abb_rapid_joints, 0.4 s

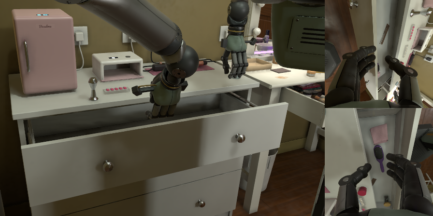R joints 5 117 -44 133 -45 -2 -15, 263 -479 277, -1 0 -100, -71 71 0, 36, tips 0 -28 145, 23 26 147, 0 26 147, -23 26 146. L joints 90 23 -124 129 -24 -50 -63, 416 -53 264, 45 -49 -75, 47 -58 66, 22, tips 0 24 145, 23 -16 147, 0 -16 147, -23 -16 147. Torso joints 718. Camera 116 753 624, 30 -87 -39, -94 -34 4
T_ROB_R: MoveAbsJ [5.4,117.2,-43.5,132.5,-45.4,-1.9,-15.1], vmax, fine, tool0;
T_ROB_R: g_MoveTo 36.1;
T_ROB_R: Set_thumb [0.0,-27.5,145.2];
T_ROB_R: Set_index [23.0,25.7,147.0];
T_ROB_R: Set_middle [0.0,26.3,146.5];
T_ROB_R: Set_ring [-23.0,26.4,146.5];
T_ROB_L: MoveAbsJ [89.7,23.1,-123.6,128.5,-24.5,-49.5,-62.8], vmax, fine, tool0;
T_ROB_L: g_MoveTo 22.0;
T_ROB_L: Set_thumb [0.0,24.2,145.4];
T_ROB_L: Set_index [23.0,-15.5,147.1];
T_ROB_L: Set_middle [0.0,-15.5,147.1];
T_ROB_L: Set_ring [-23.0,-15.5,147.1];
Set_torso [717.7];

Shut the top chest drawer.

T_ROB_R: MoveAbsJ [5.9,118.1,-41.2,132.2,-47.2,0.8,-14.4], vmax, fine, tool0;
T_ROB_R: g_MoveTo 36.3;
T_ROB_R: Set_thumb [0.0,-27.5,145.3];
T_ROB_R: Set_index [23.0,26.3,147.2];
T_ROB_R: Set_middle [0.0,26.1,146.5];
T_ROB_R: Set_ring [-23.0,26.5,147.2];
T_ROB_L: MoveAbsJ [76.3,24.2,-132.3,123.9,12.4,-57.0,-93.8], vmax, fine, tool0;
T_ROB_L: g_MoveTo 13.9;
T_ROB_L: Set_thumb [0.0,17.2,144.5];
T_ROB_L: Set_index [23.0,-14.1,146.9];
T_ROB_L: Set_middle [0.0,-14.1,146.9];
T_ROB_L: Set_ring [-23.0,-14.1,146.9];
